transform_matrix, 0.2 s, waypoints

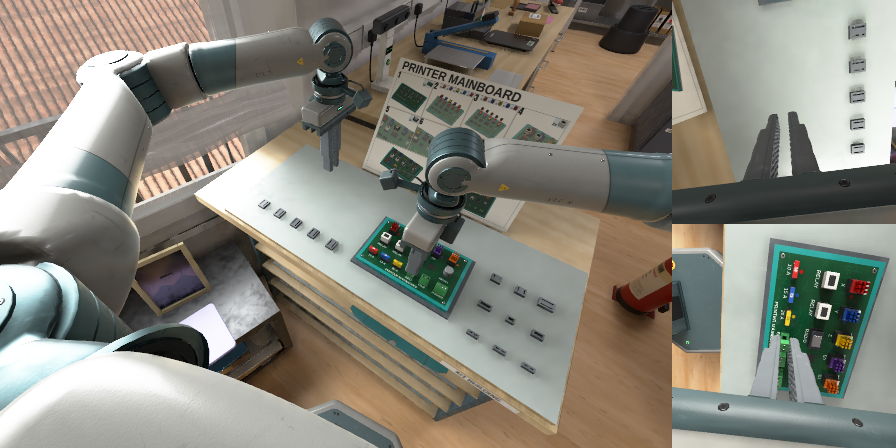R 470 31 910, -1 -1 -100, 99 -16 -1, 11. L 624 299 959, 0 0 -100, -99 17 0, 13. Base. Camera 125 37 1420, 56 28 -78, 45 -90 0
right matrix: 0.163 0.987 -0.009 0.470 0.987 -0.163 -0.006 0.031 -0.007 -0.008 -1.000 0.910; gripper: 0.011
left matrix: -0.168 -0.986 -0.002 0.624 -0.986 0.168 0.004 0.299 -0.003 0.003 -1.000 0.959; gripper: 0.013
base: 0.000 0.000 0.000

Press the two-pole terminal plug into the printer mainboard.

right matrix: 0.163 0.987 -0.007 0.470 0.987 -0.163 0.000 0.033 -0.001 -0.007 -1.000 0.902; gripper: 0.000
left matrix: -0.168 -0.986 -0.002 0.624 -0.986 0.168 0.006 0.298 -0.006 0.003 -1.000 0.959
